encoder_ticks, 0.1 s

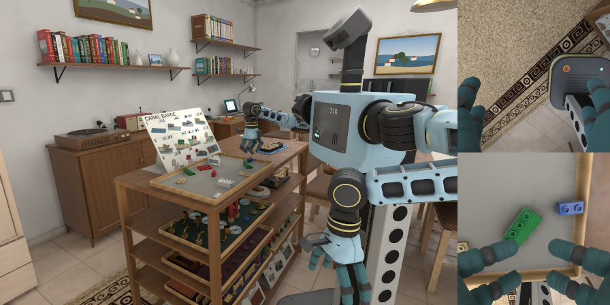R joints -50 53 59 140 -104 110 -25, 240 -424 66, -1 -1 -100, -75 -66 1, 26, tips 19 -21 109, 19 21 109, -19 20 109, -19 -20 109. L joints 72 101 -93 137 -103 74 -52, 283 343 -1, 0 0 -100, 0 -100 0, 112, tips 19 66 131, 19 -66 131, -19 -66 131, -19 66 131. Torso joints 670. Base. Camera 588 734 421, -19 -94 -27, -98 20 -2
1474,2646,2719,3641,862,3299,1768,26,19,-21,109,19,21,109,-19,20,109,-19,-20,109,2865,3194,988,3611,877,2884,1461,112,19,66,131,19,-66,131,-19,-66,131,-19,66,131,670,0,0,2048

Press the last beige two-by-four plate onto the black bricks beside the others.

1526,2789,2586,3658,886,3221,1932,26,19,-22,110,19,21,109,-19,21,109,-19,-21,109,2865,3194,988,3610,877,2884,1460,112,19,66,131,19,-66,131,-19,-66,131,-19,66,131,670,0,0,2048
